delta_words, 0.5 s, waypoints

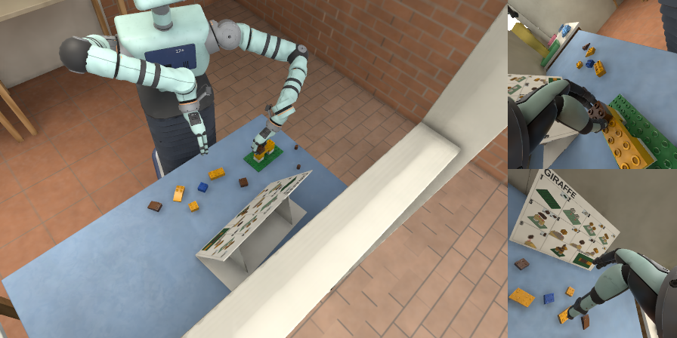R -130 871 685, 0 100 0, 36 0 -93, 81, tips 13 -10 103, 18 89 104, 3 89 105. L 85 1073 814, 0 100 0, 73 0 68, 26, tips 13 -18 105, 18 -57 105, 3 -57 106. Camera 1156, 5 83 55, 100 -6 0

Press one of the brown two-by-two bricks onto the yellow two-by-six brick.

R away 1 L up 3 close 15t500482496i499510497m500507498
